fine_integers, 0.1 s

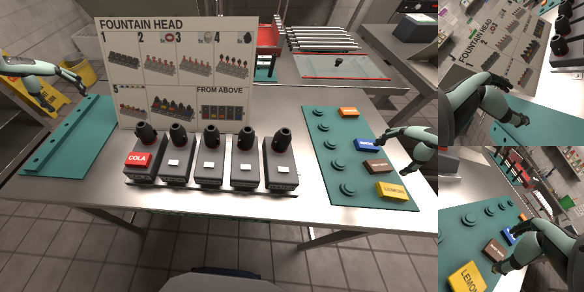R 473 -372 63, 0 0 -100, 98 17 0, 70, tips 12 -2 104, 18 81 106, 4 80 105. L 526 415 154, 0 -1 -100, -82 58 -1, 63, tips 13 -1 105, 18 -77 106, 4 -77 105. Base. Head 5 37. Camera 224 8 406, 59 7 -80, 9 -100 -3
47348,-37209,6302,20202,24050,-17,6962,1247,-175,10421,1823,8053,10556,358,8040,10550,52562,41477,15355,14426,-27893,116,6331,1279,-111,10467,1767,-7704,10571,395,-7700,10529,0,0,0,899,6482

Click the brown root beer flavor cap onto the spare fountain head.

47243,-37198,4970,20202,24050,-19,5917,1247,425,10421,1724,7303,10556,358,7291,10550,52576,41470,15347,14429,-27894,111,6323,1307,-37,10465,1763,-7724,10569,397,-7706,10524,13,-20,1,894,6482
